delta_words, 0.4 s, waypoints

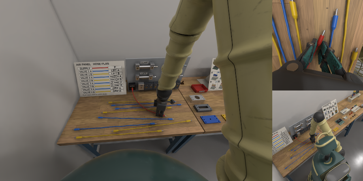R 175 590 380, 6 100 -1, -23 0 -97, 16. Head 6 43. Camera 610, 0 68 73, 100 0 0

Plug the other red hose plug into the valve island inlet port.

R right 0 tipaway 0 close 16 E499500
